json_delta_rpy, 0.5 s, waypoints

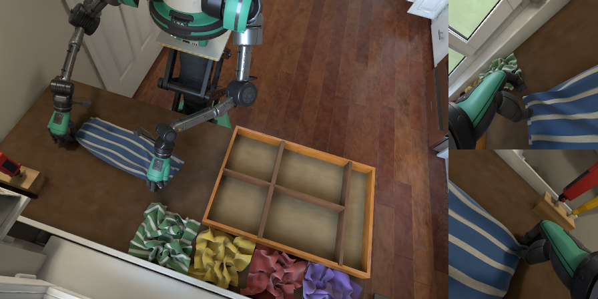R 525 -335 755, 0 -1 -100, 100 0 0, 0, tips 15 37 124, 21 48 125, 4 46 124, -12 47 122, -28 88 110. L 585 73 776, -1 0 -100, -100 -1 1, 46, tips 15 -16 124, 24 -77 125, 6 -77 125, -10 -40 66, -21 -39 60. Base. Camera 901 366 1764, -47 -8 -88, -30 95 7

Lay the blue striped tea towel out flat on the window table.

{"right": {"position": {"x": 0.2, "y": 0.0, "z": 0.1}, "thumb": {"thumb_x": 3.6, "thumb_y": 30.1, "thumb_z": -14.5}, "index": {"index_x": -2.7, "index_y": -18.1, "index_z": -9.4}, "middle": {"middle_x": 1.0, "middle_y": -6.9, "middle_z": -4.4}, "ring": {"ring_x": 0.0, "ring_y": 0.9, "ring_z": 0.0}, "little": {"little_x": 0.2, "little_y": 0.4, "little_z": 0.1}}, "left": {"position": {"x": 3.8, "y": 2.2, "z": -31.8}, "rotation": {"roll": 0.0, "pitch": 0.1, "yaw": -0.5}, "thumb": {"thumb_x": -0.1, "thumb_y": 0.4, "thumb_z": 0.1}, "index": {"index_x": 0.0, "index_y": 0.2, "index_z": 0.1}, "middle": {"middle_x": 0.0, "middle_y": 0.4, "middle_z": 0.1}, "ring": {"ring_x": -0.1, "ring_y": -0.3, "ring_z": 0.1}, "little": {"little_x": 0.4, "little_y": 0.0, "little_z": 0.1}}}
